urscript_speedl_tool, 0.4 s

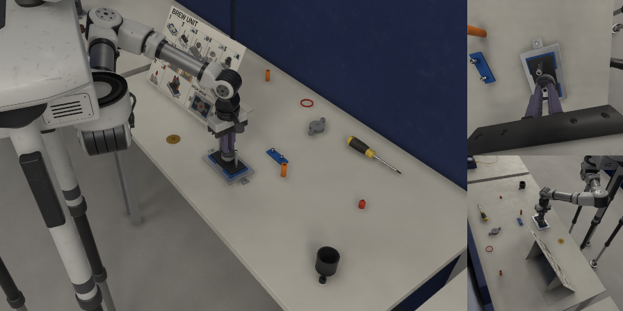R -17 910 1070, 0 100 0, -81 0 -59, 12. Base. Camera 988, 0 66 75, 100 0 0

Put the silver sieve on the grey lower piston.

speedl(in_tool([0.002, 0.002, 0.003, 0.00, 0.00, 0.00]), a=5)
rq_move(255)
set_base([0.000, 0.000, 0.000])
